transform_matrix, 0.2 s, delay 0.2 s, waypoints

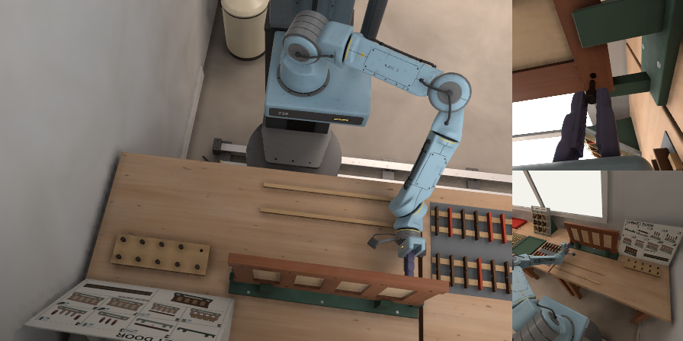R 653 330 78, 100 1 0, 0 -2 -100, 11. Base. Camera 940 -5 1287, -41 -7 -91, -13 99 -2
matrix: 0.007 0.004 1.000 0.653 -1.000 -0.016 0.007 0.330 0.016 -1.000 0.004 0.078; gripper: 0.011
base: 0.000 0.000 0.000

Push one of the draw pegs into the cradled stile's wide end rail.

matrix: 0.008 0.004 1.000 0.653 -1.000 -0.015 0.008 0.330 0.015 -1.000 0.003 0.079; gripper: 0.000
base: 0.000 -0.001 0.000
